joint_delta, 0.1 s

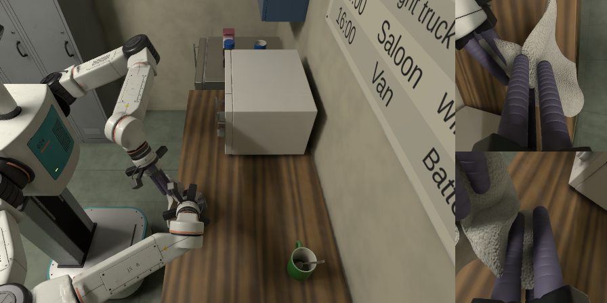R joints 99 60 78 95 132 73 6, 605 -146 1030, -8 86 -50, 22 51 83, 12. L joints 112 12 87 103 -68 -87 34, 541 -169 1071, 40 -25 -88, -92 -11 -38, 13. Torso joints 704. Camera 725 -676 1842, 1 66 -75, 100 -1 0

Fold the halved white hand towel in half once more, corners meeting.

R479514520518526473447494 L500497503488541490479494
